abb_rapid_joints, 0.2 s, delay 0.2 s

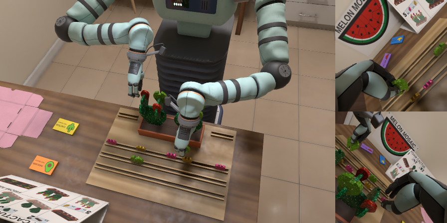R joints 59 47 -60 134 80 -129 134, 400 -112 239, 4 -2 -100, 100 -6 4, 14, tips 12 26 104, 18 53 105, 4 53 105. L joints 57 29 -50 88 69 -102 88, 538 82 171, -17 0 -99, -99 1 17, 5, tips 12 -30 104, 17 -47 105, 3 -49 105. Torso joints 322. Base. Camera 899 179 934, -53 -20 -83, -27 96 -6
T_ROB_R: MoveAbsJ [58.7,47.3,-60.1,133.8,80.0,-128.6,133.5], vmax, fine, tool0;
T_ROB_R: g_MoveTo 14.3;
T_ROB_R: Set_thumb [12.3,26.0,104.0];
T_ROB_R: Set_index [18.1,53.0,105.1];
T_ROB_R: Set_middle [3.7,52.8,104.6];
T_ROB_L: MoveAbsJ [57.1,29.5,-49.6,88.1,69.0,-102.3,88.2], vmax, fine, tool0;
T_ROB_L: g_MoveTo 5.0;
T_ROB_L: Set_thumb [12.4,-30.2,104.2];
T_ROB_L: Set_index [17.3,-46.8,105.3];
T_ROB_L: Set_middle [3.4,-48.7,105.1];
Set_torso [321.5];
Set_base [0.0,0.0,0.0];

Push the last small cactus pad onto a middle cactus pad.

T_ROB_R: MoveAbsJ [54.6,46.2,-54.8,112.3,68.5,-104.2,102.9], vmax, fine, tool0;
T_ROB_R: g_MoveTo 19.9;
T_ROB_R: Set_thumb [12.4,22.8,104.0];
T_ROB_R: Set_index [18.1,56.0,105.1];
T_ROB_R: Set_middle [3.7,55.6,104.6];
T_ROB_L: MoveAbsJ [58.9,32.5,-49.4,104.8,76.7,-116.9,104.1], vmax, fine, tool0;
T_ROB_L: g_MoveTo 0.0;
T_ROB_L: Set_thumb [12.8,-32.1,103.5];
T_ROB_L: Set_index [17.2,-44.4,104.5];
T_ROB_L: Set_middle [3.4,-48.1,104.9];
Set_base [0.2,0.1,0.0];
